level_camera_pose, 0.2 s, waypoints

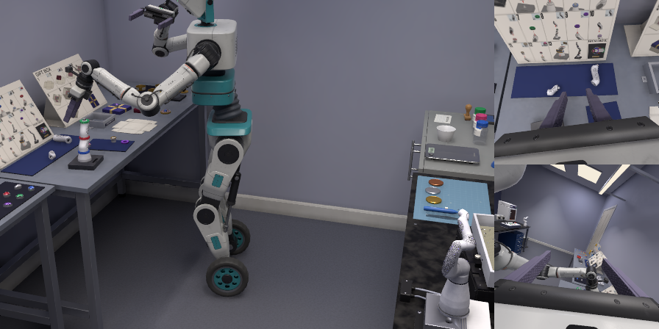R -437 498 2751, -31 7 -95, -93 -21 29, 128. L -767 880 2599, -46 88 12, 18 -4 98, 48. Base. Camera 1041, 0 39 92, 100 0 0
R391624938469507405407479529128 L308720900454588512518496598048 B500500500

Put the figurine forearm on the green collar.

L303728909453587512518497598048
